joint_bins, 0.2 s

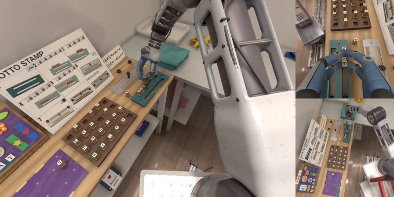R joints -14 53 80 25 75 -57, 798 234 84, -49 30 -82, 53 85 0, 0, tips 18 -3 146, 18 7 146, -18 11 146, -18 -13 146. Torso joints 430. Base. Head 2 52. Camera 278 193 578, 61 2 -79, 4 -100 0

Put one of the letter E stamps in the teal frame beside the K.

129 134 126 128 124 125 0 128 128 128 128 128 128 128 128 128 128 128 128 128 128 128 128 128 128
